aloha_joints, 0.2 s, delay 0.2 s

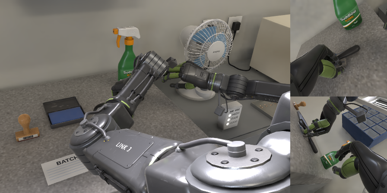R joints 50 37 -64 77 -165 -11 -164, 659 -94 70, 78 34 -52, 17 68 71, 24, tips 15 27 124, 23 67 126, 6 66 125, -10 41 66, -21 39 60. L joints 63 11 -63 70 23 -83 66, 636 66 20, 2 0 -100, -96 -29 -2, 0, tips 15 -37 125, 16 -56 125, 7 -43 74, -10 -40 66, -21 -39 59. Torso joints 427. Camera -58 380 531, 75 -40 -52, -45 -89 4
[1.099, 0.197, -1.104, 1.225, 0.398, -1.441, 1.160, 0.00, 0.015, -0.037, 0.125, 0.016, -0.056, 0.125, 0.007, -0.043, 0.074, -0.010, -0.040, 0.066, -0.021, -0.039, 0.059, 0.870, 0.641, -1.117, 1.352, -2.880, -0.197, -2.866, 0.25, 0.015, 0.027, 0.124, 0.023, 0.067, 0.126, 0.006, 0.066, 0.125, -0.010, 0.041, 0.066, -0.021, 0.039, 0.060, 0.427]

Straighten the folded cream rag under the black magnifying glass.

[1.129, 0.168, -1.070, 1.131, 0.478, -1.449, 1.087, 0.01, 0.015, -0.045, 0.124, 0.017, -0.050, 0.125, 0.007, -0.043, 0.073, -0.010, -0.040, 0.066, -0.022, -0.039, 0.060, 0.870, 0.642, -1.117, 1.353, -2.880, -0.197, -2.866, 0.25, 0.015, 0.028, 0.124, 0.023, 0.067, 0.126, 0.006, 0.066, 0.125, -0.010, 0.041, 0.066, -0.021, 0.039, 0.060, 0.427]
